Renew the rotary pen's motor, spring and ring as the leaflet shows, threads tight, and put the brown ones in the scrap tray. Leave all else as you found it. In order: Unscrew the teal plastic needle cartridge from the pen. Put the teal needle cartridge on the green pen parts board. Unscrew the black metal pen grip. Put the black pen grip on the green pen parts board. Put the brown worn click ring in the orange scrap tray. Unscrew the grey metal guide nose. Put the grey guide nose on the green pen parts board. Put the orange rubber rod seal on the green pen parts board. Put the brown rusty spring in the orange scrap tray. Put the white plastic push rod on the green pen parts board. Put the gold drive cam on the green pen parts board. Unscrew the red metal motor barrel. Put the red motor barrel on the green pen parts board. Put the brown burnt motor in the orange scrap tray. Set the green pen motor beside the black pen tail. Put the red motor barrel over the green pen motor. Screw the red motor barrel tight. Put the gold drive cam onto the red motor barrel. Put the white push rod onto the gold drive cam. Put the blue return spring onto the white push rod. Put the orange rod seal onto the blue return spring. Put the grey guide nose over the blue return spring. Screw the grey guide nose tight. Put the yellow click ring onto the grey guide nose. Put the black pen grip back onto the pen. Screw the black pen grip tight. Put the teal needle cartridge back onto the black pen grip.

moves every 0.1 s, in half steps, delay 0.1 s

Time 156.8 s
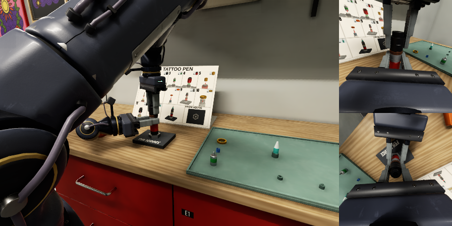C516 R484543401499600500434499575031e506465328 L487549403592500539539500408029e389487398

R501496497499446498500
R499496498499460498500
R499496498499478498500
hold
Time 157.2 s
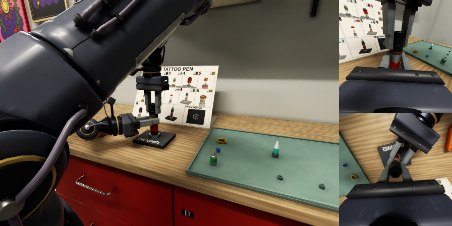C516 R484543402499600500415500552031e507466329 L487549403592500539539500408029e389487398

hold
R501496497499486498500
R499496498499468498500
R501496497500448500500e512514503
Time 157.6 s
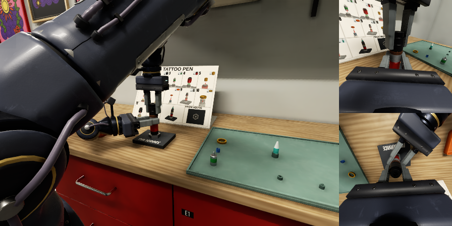C516 R484543402499600500409500542031e508466329 L487549403592500539539500408029e389487398

R501496497502434499500
R501496497501428497500
R499496498499426498500
R499496498499424498500e511518506
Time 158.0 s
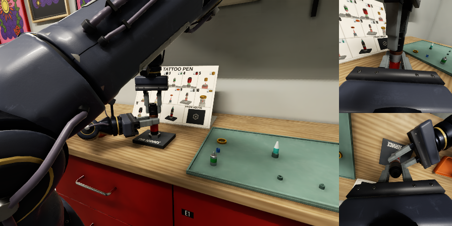C516 R484543402499600500400499492031e510469329 L487549403592500539539500408029e389487398

R499496498501426497500
R499496498501428497500
R499496498499426498500
R499496498499426498500e509520505
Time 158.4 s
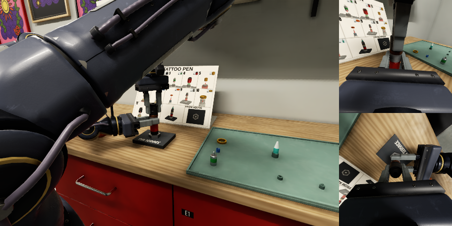C516 R483543402499600500419499441031e512472329 L487549403592500539539500408029e389487398

R501496497501426497500
R501496497502426499500
R501496497499428498500
R499496498499442498500
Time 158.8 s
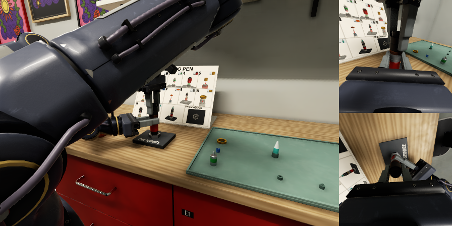C516 R483543401499600500462500408031e514475330 L487549403592500539539500408029e389487398

R500496500501458497500e504512505
R500496500501478497500
hold
hold
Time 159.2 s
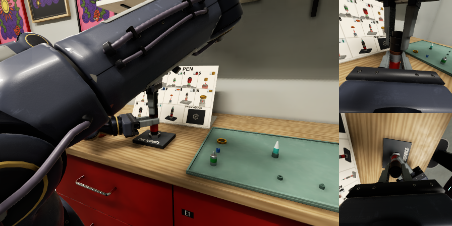C516 R483543401499600500481500402031e515477330 L487549403592500539539500408029e389487398

R499496498501486497500
R499496498501468497500
R499496498502448499500
R499496498500434500500
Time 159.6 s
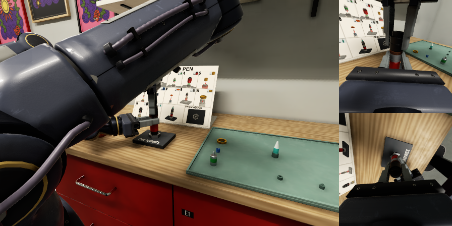C516 R483543401499600500502500400031e516478330 L487549403592500539539500408029e389487398

R499496498499426498500e507518506
R499496498501428497500
R501496497502428499500
R501496497502426499500
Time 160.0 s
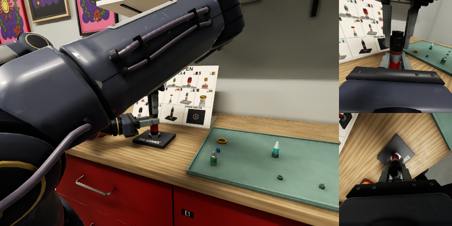C516 R483543401499600500554500416031e517481330 L487549403592500539539500408029e389487398

R499496498501426497500e504516505
R499496498499426498500
R499496498499426498500
R501496497502426499500
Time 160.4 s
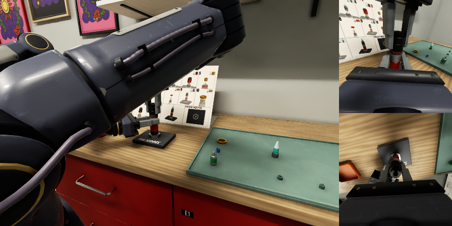C516 R483543401499600500590500456031e518484331 L487549403592500539539500408029e389487398

R501496497502426499500e504516505
R499496498499428498500
R499496498499440498500
R499496498499458498500
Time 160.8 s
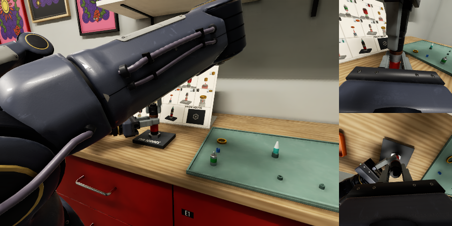C516 R483543401499600500600501505031e519486331 L487550403592500539539500408029e389487398

R499496498502478499500
hold
R499496498499498498500
R499496498499500498500
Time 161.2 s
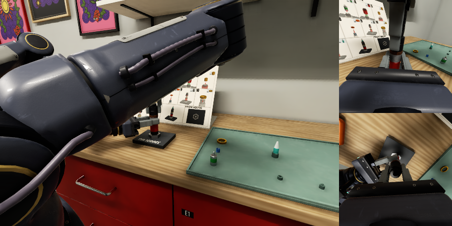C516 R483543401499600500599501515031e519487331 L487550403592500539539500408029e389487398

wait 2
R499496498499500498514
R499496498499500498511
hold
R499496498
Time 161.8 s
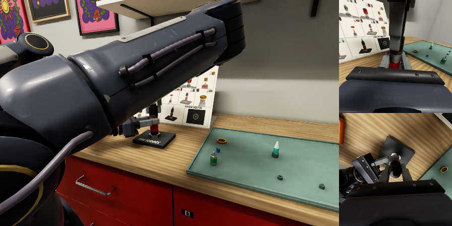C516 R484543401500600500599500516041e519486332 L487550403592501539539500408029e389487398

hold
hold
R497500499500510500500
R497502499500524500500
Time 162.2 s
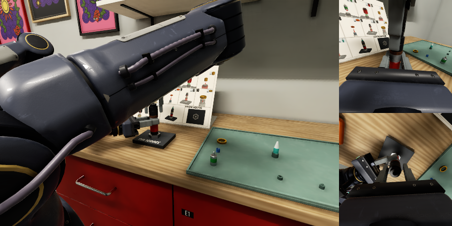C516 R484542401500600500599500515042e519486332 L487550403592501539539500408029e389487398

R497502499502538499500e501502502
R499502498502548499500
R499500498500564500500
R498498496500586500500
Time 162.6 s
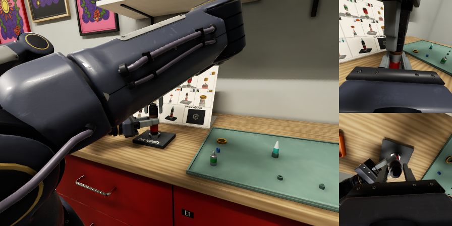C516 R484543401500600500599500485042e519485331 L487550403592501539539500408029e389487398

R497498499500604500500e493486499
R499498498500608500500
R499498498500610500500
R497498499500610500500e491484499
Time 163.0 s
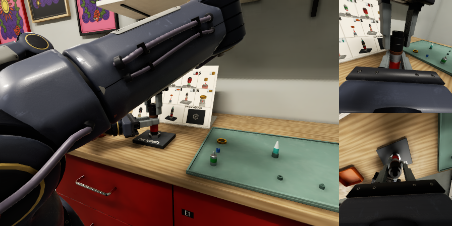C516 R484543401500600500561500421042e517480330 L487550403592501539539500408029e389487398

R497498499500606500500
R499500498500608500500
R499498498500610500500e491484499
R497498499500608500500
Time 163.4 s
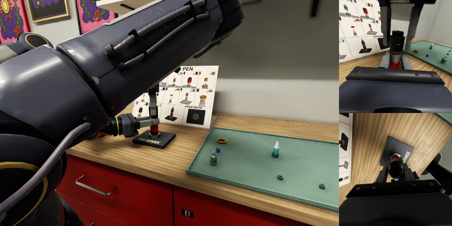C516 R484543401500600500486500401042e515477330 L487550403592501539539500408029e389487398

R497498499500608500500
R497498499500606500500e487482501
R497498499500608500500
R499498498500610500500
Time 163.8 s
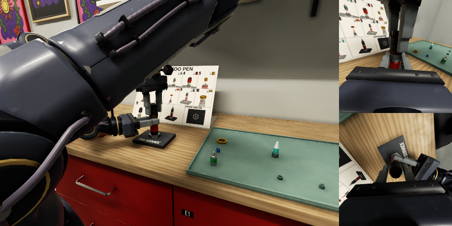C516 R484543402500600500419500441042e512472329 L487550403592501539539500408029e389487398

R499498498500608500500e485484500
R497498497500606500500
R499498498500610500500
R498498496500608500500e486484502
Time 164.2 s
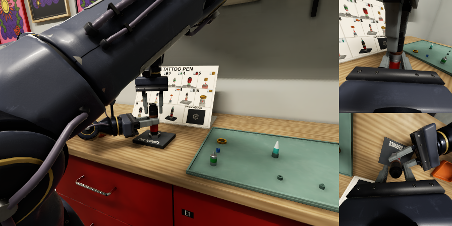C516 R484543401500600500401500517042e508467329 L487550403592501539539500408029e389487398

R499498498500610500500
R499498498500606500500
R499498498500608500500e483486501
R499498498500608500500
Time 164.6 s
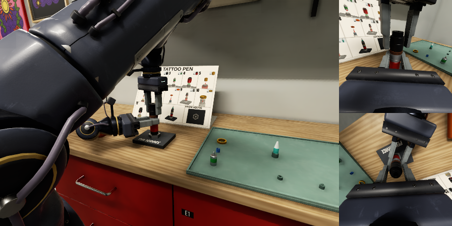C516 R484543401500600500444500583042e505463329 L487550403592501539539500408029e389487398

R499498498500608500500
R497498499500608500500
R497498497500610500500e481486501
R497498499502608499500
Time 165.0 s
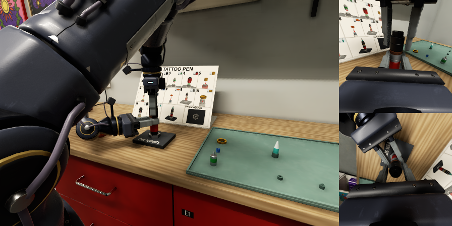C516 R484543401500600500521501598042e500460329 L487550403592501539539500408029e389487398

R499498498500596500500
R497498499500574500500
R499498498500548500500
R499498498500520500500
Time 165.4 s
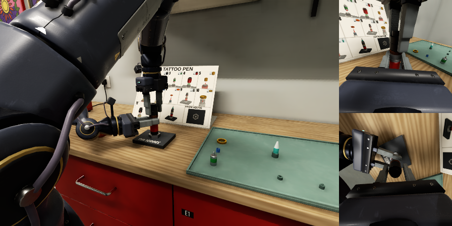C516 R484543401500600500575500566042e497457329 L487550403592501539539500408029e389487398

hold
hold
R497498499500500500460
R497498499500500500460e505506502
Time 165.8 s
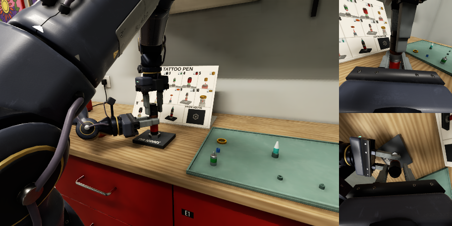C516 R484543401499600500578501562042e496457329 L487550403592501539539500408029e389487398

R499498498500500500460
R498498496500500500465
R501500497
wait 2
R499498498501500497500
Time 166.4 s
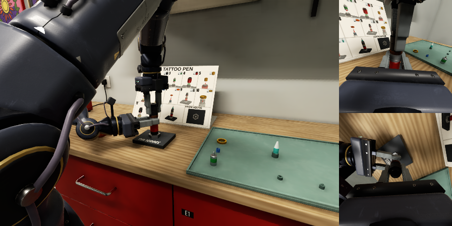C516 R484543401499600500578501562031e497457329 L487550403592501539539500408029e389487398

hold
hold
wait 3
R501496497499484498500
R501494497499468498500
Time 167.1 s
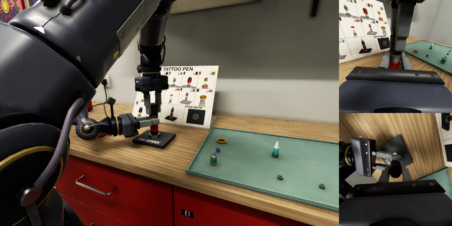C516 R484543401499600500577500563031e497457329 L487550403592500539539500408029e389487398

R501494497500464500500
R499496498500462500500
R499496498499452498500
R499496498499440498500e514512503
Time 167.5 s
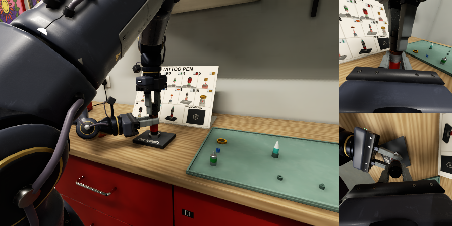C516 R484543401499600500557500582031e499458328 L487549403592501539539500408029e389487398

R499496498500434500500
R499496498500432500500
R499496498499432498500
R499496498499430498500
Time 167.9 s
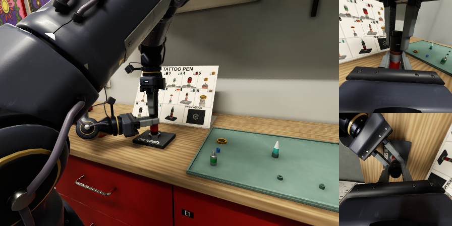C516 R484543401499600500511500599031e502461329 L487549403592500539539500408029e389487398

R499496498500432500500e516516502
R501496497500432500500
R501496497502432499500
R499494498501432497500
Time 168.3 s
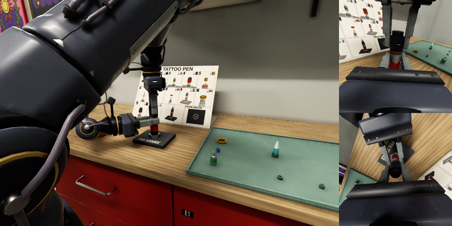C516 R484543401499600500462500592031e505463328 L487549403592501539539500408029e389487398

R499494498499430498500e512516503
R499496498499432498500
R501496497500444500500
R499496498499462498500
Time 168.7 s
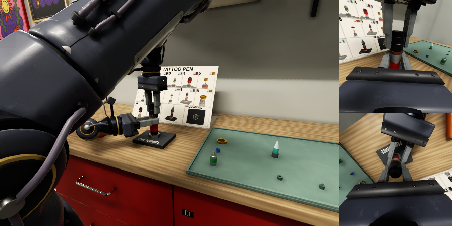C516 R484543402499600500422499563031e507466328 L487549403592500539539500408029e389487398

R499496498499480498500
hold
hold
R499496498500484500500
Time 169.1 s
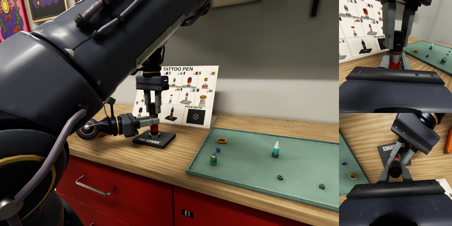C516 R484543402499600500415500552031e507466329 L487549403592500539539500408029e389487398

R499494498500466500500
R501496497501448497500e510512502
R501496497501434497500
R501496497499428498500
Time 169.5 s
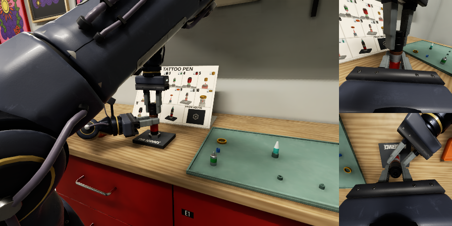C516 R484543402499600500403499525031e509468329 L487549403592500539539500408029e389487398

R499496498499426498500
R499496498499428498500e510518504
R499496498499426498500
R501496497500426500500
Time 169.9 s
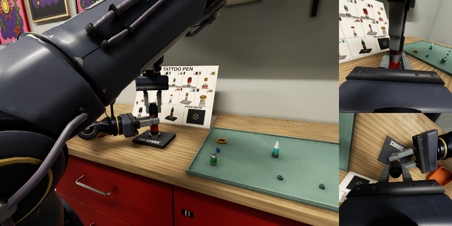C516 R483543402499600500404499472031e512471329 L487549403592500539539500408029e389487398

R501496497502426499500
R499496498501426497500e509518505
R499496498499426498500
R502496499499426498500
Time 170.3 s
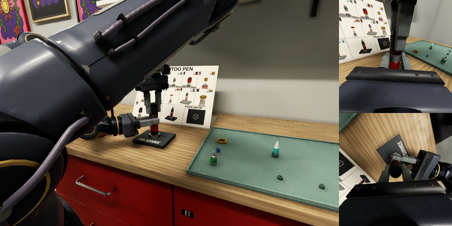C516 R483543402499600500433500426031e514475330 L487549403592500539539500408029e389487398

R501496497501428497500
R499496498501442497500
R499496498501458497500
R500496500499478498500
